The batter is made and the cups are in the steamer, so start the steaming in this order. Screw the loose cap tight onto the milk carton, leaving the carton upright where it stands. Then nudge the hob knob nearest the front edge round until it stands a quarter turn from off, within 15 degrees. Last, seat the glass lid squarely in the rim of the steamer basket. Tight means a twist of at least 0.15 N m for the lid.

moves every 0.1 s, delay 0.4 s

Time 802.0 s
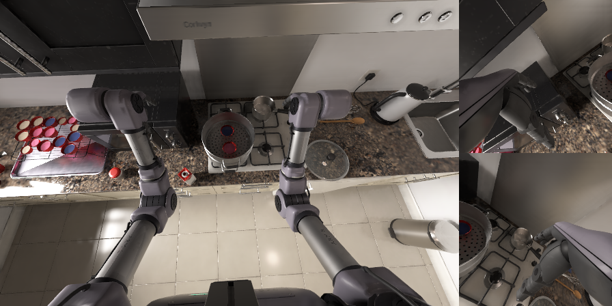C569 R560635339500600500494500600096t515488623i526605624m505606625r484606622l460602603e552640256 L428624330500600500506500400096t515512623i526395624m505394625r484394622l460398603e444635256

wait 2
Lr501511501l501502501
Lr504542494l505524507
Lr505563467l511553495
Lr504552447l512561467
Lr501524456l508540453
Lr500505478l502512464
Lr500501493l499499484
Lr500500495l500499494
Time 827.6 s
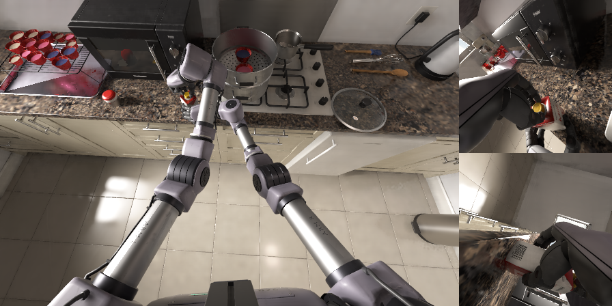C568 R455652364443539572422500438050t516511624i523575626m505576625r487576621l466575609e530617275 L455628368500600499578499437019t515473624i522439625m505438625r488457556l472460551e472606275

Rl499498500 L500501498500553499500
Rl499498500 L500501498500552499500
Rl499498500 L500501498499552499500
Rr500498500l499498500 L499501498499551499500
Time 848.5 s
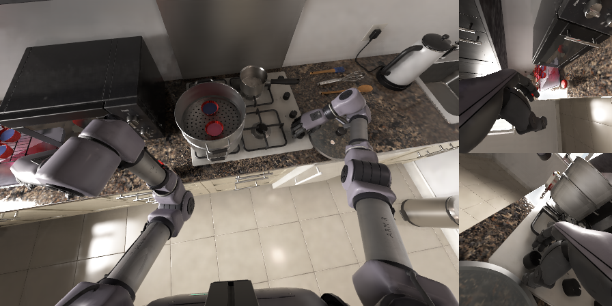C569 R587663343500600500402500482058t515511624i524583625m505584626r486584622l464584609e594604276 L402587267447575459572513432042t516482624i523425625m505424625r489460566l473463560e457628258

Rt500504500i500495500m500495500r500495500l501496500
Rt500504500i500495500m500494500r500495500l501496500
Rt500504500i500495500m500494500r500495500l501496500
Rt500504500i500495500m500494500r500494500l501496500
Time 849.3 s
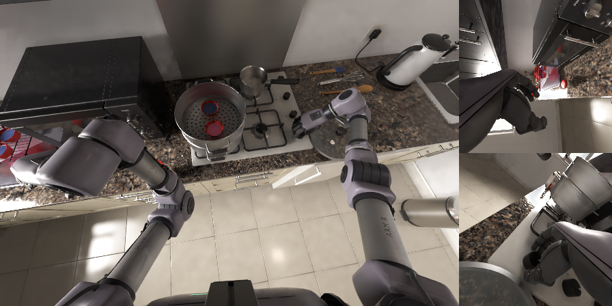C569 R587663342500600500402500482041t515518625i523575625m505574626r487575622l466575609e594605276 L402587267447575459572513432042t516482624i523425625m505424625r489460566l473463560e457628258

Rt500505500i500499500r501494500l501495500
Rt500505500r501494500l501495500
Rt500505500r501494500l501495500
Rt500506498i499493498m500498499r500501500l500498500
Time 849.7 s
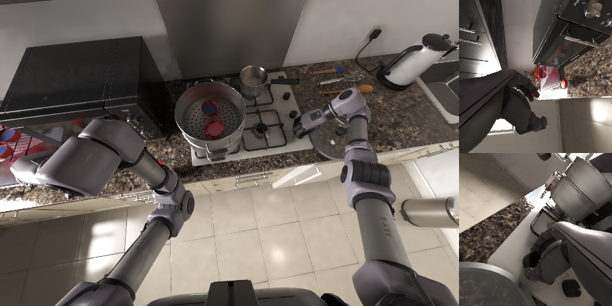C569 R587663342500600500402500482033t515523625i523570626m505571626r487567622l467571609e594605276 L402587267447574459572513432042t516482624i523425625m505424625r489460566l473463560e457628258

Rt501513496i499489497m500495498l500499500
hold
Ri499490498m500495499
R501499501500503500500
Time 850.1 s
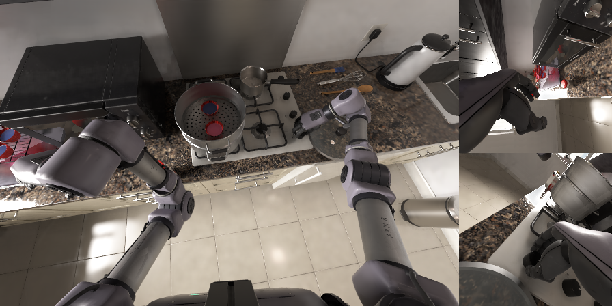C569 R587663342500600500402500482030t515526625i523571626m505572625r488560622l468564609e594605276 L402587267447575459572513432042t516482624i523425625m505424625r489460566l473463560e457628258

R500500501500518500500
R500500501501533500500
R500500500501540500500t501514497i499489498
R500500501500542500500t501516496i499488497m500495499
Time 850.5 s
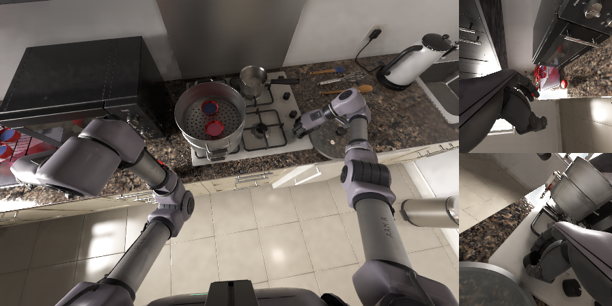C569 R587663342500600500402500482027t515527624i522569625m505571625r488563622l468564609e594605276 L402587267447575459572513432042t516482624i523425625m505424625r489460566l473463560e457628258

R500500501500542500500t501518495i499487497m500494499
R500500501501543500500
R501500502501542500500
R501500502501542500500m500495498
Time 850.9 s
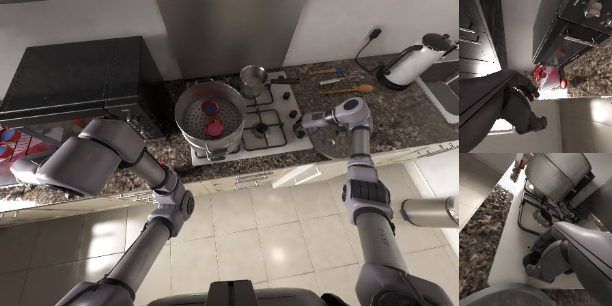C569 R587663342500600499404501530027t516528624i522569626m505571625r488564622l468564609e599615264 L402587267448575459572513432042t516482624i523425625m505424625r489460566l473463560e457628258

R501500502501542500500
R501500503501539500500
R502500503501525500500
R502499502501510500500
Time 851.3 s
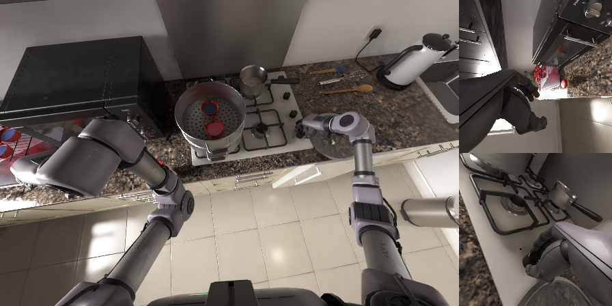C569 R587663342500600499441501580027t516527624i522569626m505570625r488564622l468564609e605623248 L402587267448575459572513432042t516482624i523425625m505424625r489460566l473463560e457628258

hold
hold
R501499501500500500500
hold
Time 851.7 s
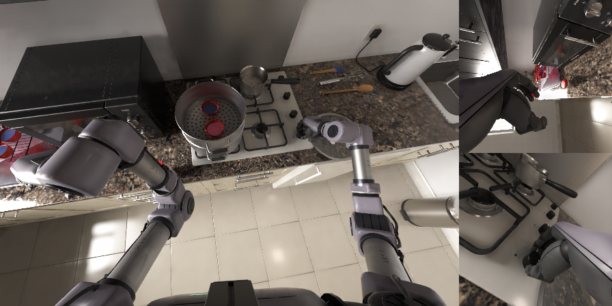C569 R586663343499600500481500598027t516527624i522568626m505569625r488564622l468564609e606626241 L402587267447574459572513432042t516482624i523425625m505424625r489460566l473463560e457628258

hold
hold
R501500501
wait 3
Rt500518495i499489497m500496499
Rt500509498i500495499m500498500
Rt501500500i500501500m500500499
Rt501499500m500501500r500501500l500501500
Ri500501500
R500500500t499500500i500501500m500501500r500502500l500502500
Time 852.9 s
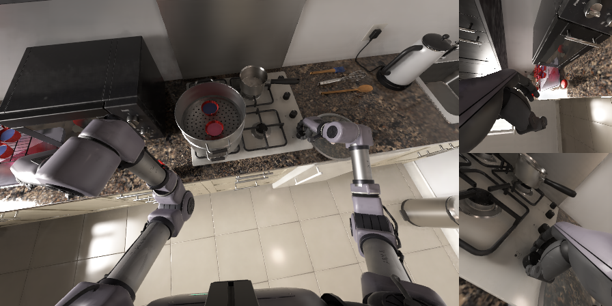C569 R586663342499600500482500598027t515527624i522568626m505570625r488564622l468564609e606626241 L402587267447574459572513432042t516482624i523425625m505424625r489460566l473463560e457628258

Rt499499500i500501500m500502500r500502500l499502500
Rt499495500i501506500m500505500r499506500l499506500
Rt499490499i501508499m500509500r499510500l498511500
Rt500488499i501510499m500511500r499510500l497512500
R500500500t500490500i501509500m500510500r499511500l497513500
Rm500506500r499510499
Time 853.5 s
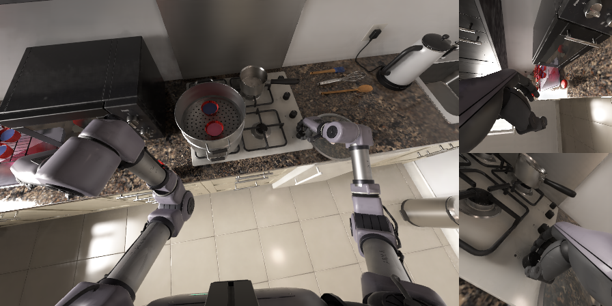C569 R586663343499600500482500598031t516524625i523570626m505571625r488565622l468566610e606626241 L402587267447575459572513432042t516482624i523425625m505424625r489460566l473463560e457628258

Rm500502500
Rm500499500
Rr500501500
R501498500
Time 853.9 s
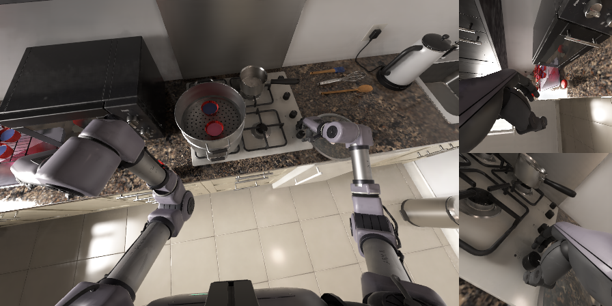C569 R586663343499600500482500598054t515513624i524581625m505583625r487577622l465580610e606626241 L402587267447575459572513432042t516482624i523425625m505424625r489460566l473463560e457628258

R502495501
R502488501500500499500
R502481500t500499500r500501500
R506476500t500496500i500504500m500504500r500504500l499504500
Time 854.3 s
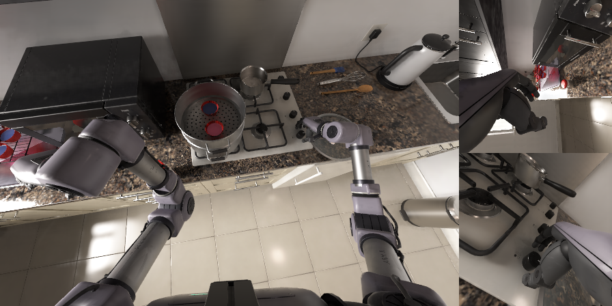C569 R586663343499600500482500598059t515510624i524584626m505584625r486584621l464584610e606626241 L402587267447575459572513432042t516482624i523425625m505424625r489460566l473463560e457628258

R513472500t500492500i501507500m500507500r499507500l499506499
R523470500500499500500i501507500m500507500r499507500l499506499
R532471500m500505500
R539475499500497500500
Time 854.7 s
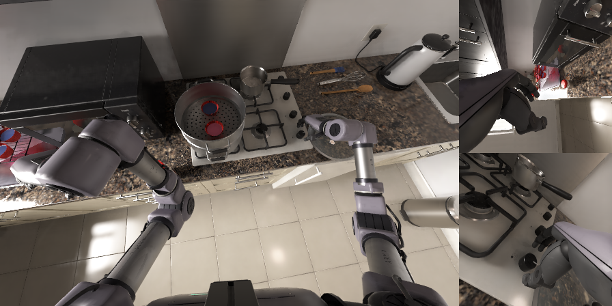C569 R587658343500600500482500598058t515510624i524584626m505584625r486584621l464584610e607624242 L402587267447575459572513432042t516482624i523425625m505424625r489460566l473463560e457628258

R542483498500494500500
R545490499500491500500
R547495501500488500500
R546499502500487500500
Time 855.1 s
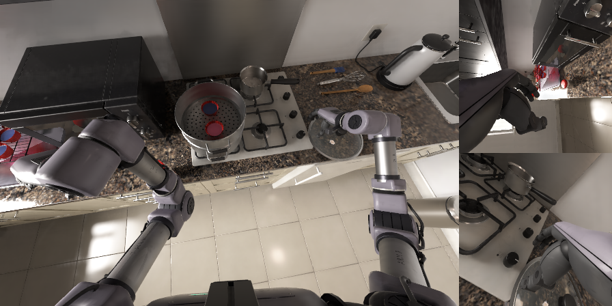C569 R597646343500600500481500598073t515503625i524591626m505591625r485591622l463590609e616616243 L402587267448575459572513432042t516482624i523425625m505424625r489460566l473463560e457628258

R543501501500488500500
R533501499500490500500
R521501499500494499500
R510501500500497499500
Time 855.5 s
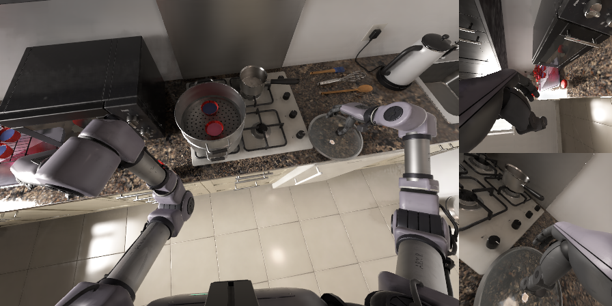C569 R616640343500600500468500595074t515502624i525591626m505592625r485592621l463591608e623607243 L402587267448575459572513432042t516482624i523425625m505424625r489460566l473463560e457628258

hold
hold
R500501500m500499500r500499500l500499500
R499507499t500502500
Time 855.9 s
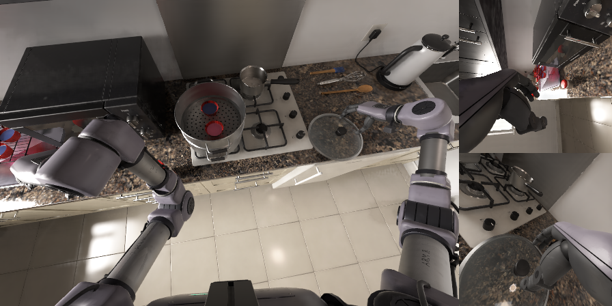C569 R630640343499600500455500589074t515502624i525591626m505592625r485592621l463591608e623603247 L402587267448575459572513432042t516482624i523425625m505424625r489460566l473463560e457628258

R498515498t500507500i500497500m500498500
R498524497t500501500i500500499m500499500
R499530497i500499500
R499527499i500501500
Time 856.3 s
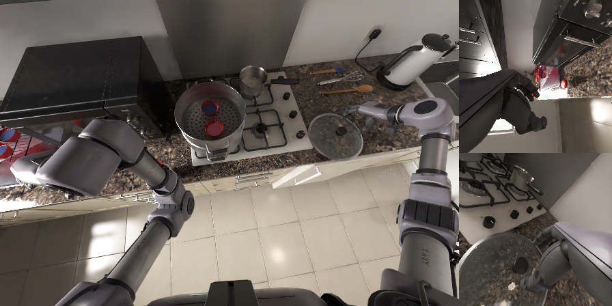C569 R631641343500600500454500589074t515502624i525591626m505592625r485591621l463590608e623603248 L402587267447575459572513432042t516482624i523425625m505424625r489460566l473463560e457628258

R500521500
R501515500
R501511500
R500506500
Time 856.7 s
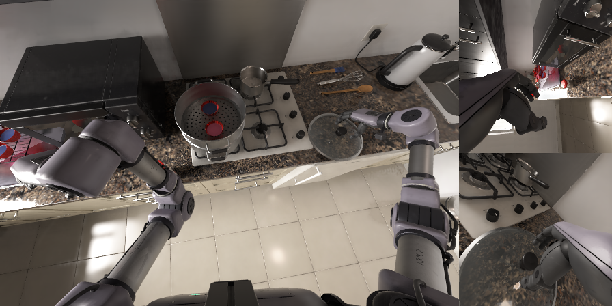C569 R631650342500600500454500589070t515505625i524590625m505590625r485591621l463590608e622606246 L402587267447575459572513432042t516482624i523425625m505424625r489460566l473463560e457628258

hold
hold
Rt500501500i500498500m500498500r500498500l501495501
Rt500504500i500495500m500495500r500495500l502492501
